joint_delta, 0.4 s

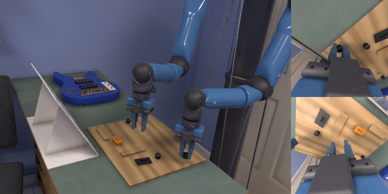R joints -7 15 91 0 -105 -11, 523 -164 109, 0 0 -100, 30 -96 0, 29. L joints -24 14 83 0 -96 40, 483 35 57, 0 0 -100, 28 -96 0, 20. Torso joints 819. Base. Camera 1290 418 652, -74 -54 -40, -61 79 7

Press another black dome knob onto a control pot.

R442510469500520563500 L520421690503388498489 B500500500
